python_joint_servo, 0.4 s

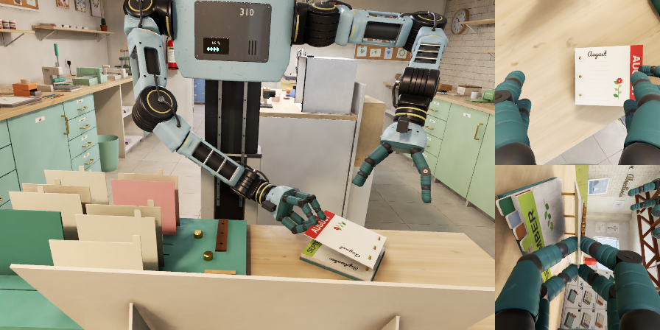R joints 39 -6 -120 62 -64 -54 127, 366 217 64, 67 73 -12, 5 11 99, 0, tips 19 -4 130, 19 7 130, -19 6 130, -19 -5 130. L joints 69 92 -92 119 -100 44 -95, 426 348 180, 36 -23 -91, -54 -84 0, 112, tips 18 66 131, 19 -66 131, -19 -66 131, -19 66 131. Torso joints 834. Base. Camera 1062 40 441, -94 2 -33, 0 100 4
right.servo_j([0.674, -0.106, -2.097, 1.081, -1.125, -0.939, 2.223])
right.gripper.move(0.000)
right.move_thumb(0.019, -0.004, 0.130)
right.move_index(0.019, 0.007, 0.130)
right.move_middle(-0.019, 0.006, 0.130)
right.move_ring(-0.019, -0.005, 0.130)
left.servo_j([1.202, 1.608, -1.614, 2.085, -1.737, 0.771, -1.651])
left.gripper.move(0.112)
left.move_thumb(0.018, 0.066, 0.131)
left.move_index(0.019, -0.066, 0.131)
left.move_middle(-0.019, -0.066, 0.131)
left.move_ring(-0.019, 0.066, 0.131)
torso.move(0.834)
base.move(0.000, 0.000, 0.000)

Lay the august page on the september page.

right.servo_j([0.669, -0.112, -2.099, 1.063, -1.131, -0.937, 2.235])
right.move_thumb(0.019, 0.011, 0.122)
right.move_index(0.019, -0.022, 0.111)
right.move_middle(-0.019, -0.022, 0.110)
right.move_ring(-0.019, 0.022, 0.111)
left.move_thumb(0.018, 0.066, 0.132)
